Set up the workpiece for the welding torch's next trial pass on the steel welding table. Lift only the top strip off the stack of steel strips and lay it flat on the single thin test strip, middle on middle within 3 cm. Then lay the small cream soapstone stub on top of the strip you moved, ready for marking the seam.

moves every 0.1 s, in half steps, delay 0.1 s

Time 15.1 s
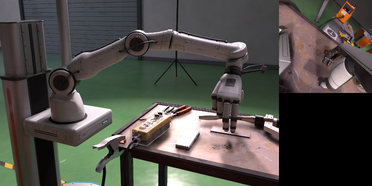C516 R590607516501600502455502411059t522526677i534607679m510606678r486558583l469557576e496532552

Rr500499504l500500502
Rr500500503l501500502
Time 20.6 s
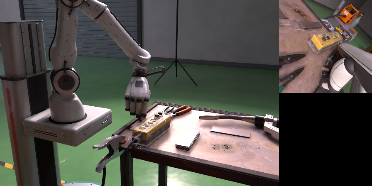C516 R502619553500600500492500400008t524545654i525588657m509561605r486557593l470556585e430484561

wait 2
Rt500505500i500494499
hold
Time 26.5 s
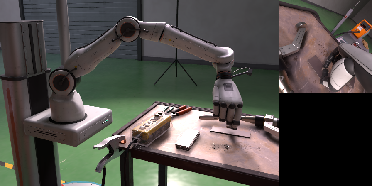C516 R589613516500600500493500400000t524552655i527578657m509564589r486561579l469560573e488518554

hold
R498500500
R496504499
R496508499
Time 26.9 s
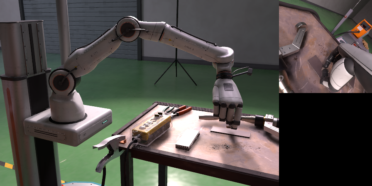C516 R589613516500600500493500400000t524552655i527578657m509564589r486561579l469560573e488518554

R498508498
R498508498
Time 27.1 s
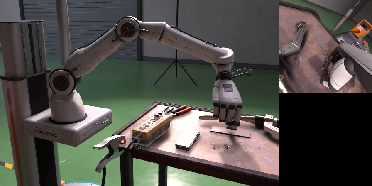C516 R589615516500600500493500400000t524552655i527578657m509564589r486561579l469560573e488518554

R498508500
R498510500
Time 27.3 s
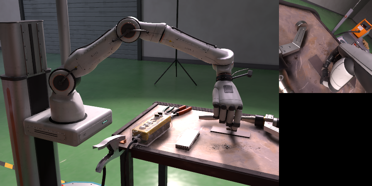C516 R589616516500600500492500400000t524552655i527578657m509564589r486561579l469560573e488519554

R498510500
R496508499
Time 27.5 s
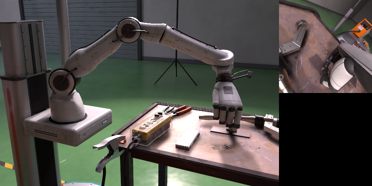C516 R589617516500600500493500400000t524552655i527578657m509564589r486561579l469560573e489519554

R496496499
hold
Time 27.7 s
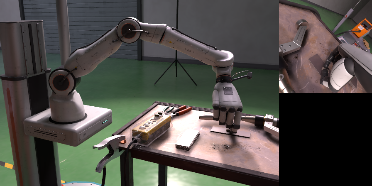C516 R589617516501600500493500400000t525552654i527578657m509564589r486561579l469560573e489519554

hold
hold
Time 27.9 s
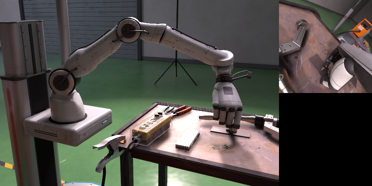C516 R589617516500600500493500400000t525552654i527578657m509564589r486561579l469560573e489519554

hold
hold
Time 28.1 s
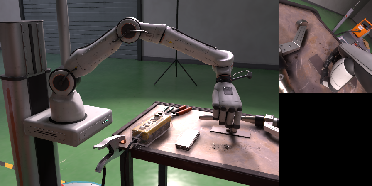C516 R589617516500600500493500400000t525552654i527578657m509564589r486561579l469560573e489519554

R498498500500502500500t501504499i500496498
Rt500501500i500499500
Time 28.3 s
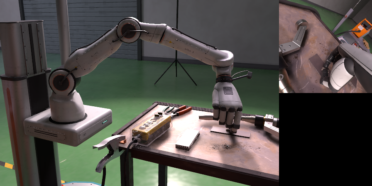C516 R589617516500600500493500400000t525552654i527578657m509564589r486561579l469560573e489519554

Rt500499500i500501500
Rt500498500i500502500
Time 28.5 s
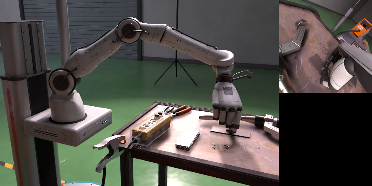C516 R589617516500600500492500400000t525552655i526578657m509564589r486561579l469560573e489519554

R498494500t500497500i500503500
R498488500t500495500i499507500m500499504r500499502l500499502
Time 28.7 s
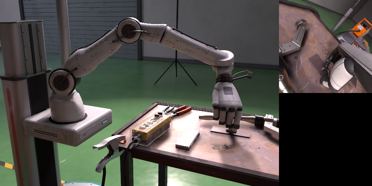C516 R589617516500600500492500400000t525551655i526579657m509564589r486561579l469560573e489519554

R498476500t500490500i499511499m500498509r501495505l501497507
R498462500t499490501i498511500m500497511r500499507l501498505
